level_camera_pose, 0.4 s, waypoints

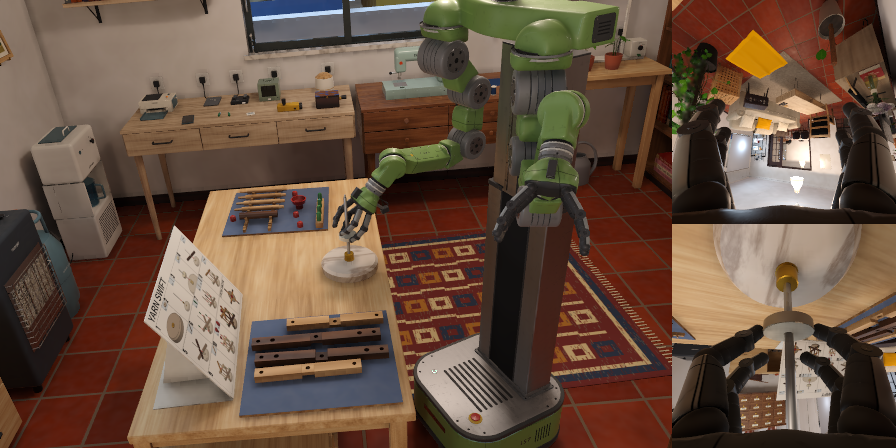R -43 896 1528, -64 73 -26, 37 0 -93, 51, tips 19 -29 147, 18 39 147, -18 27 146, -18 -27 147. L 326 562 882, -30 70 -65, 91 0 -41, 126, tips 18 74 147, 18 -74 147, -18 -74 147, -18 74 147. Base. Camera 1032, -4 50 87, 100 7 0
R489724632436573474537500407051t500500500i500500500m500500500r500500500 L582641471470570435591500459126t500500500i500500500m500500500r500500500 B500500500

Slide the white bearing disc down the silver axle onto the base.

R490735632436573474537500407036t500502500i500494499r500501500
